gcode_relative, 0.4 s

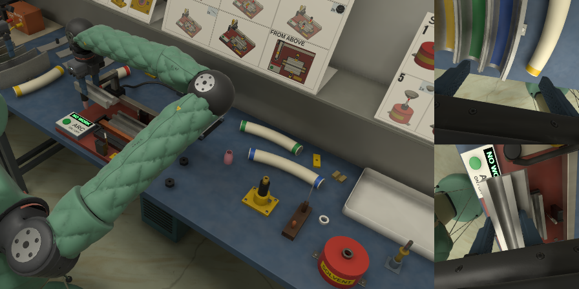R 529 141 210, 1 2 -100, 100 1 1, 38. L 507 651 167, 0 0 -100, 0 -100 0, 110. Camera -112 -808 992, 62 40 -68, 60 -79 8

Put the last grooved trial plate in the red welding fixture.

T1 G91 G1 X-5.8 Y-64.8 Z-63.0 A-0.4 B0.6 C2.2 S0.0
T2 G91 G1 X0.1 Y0.0 Z0.0
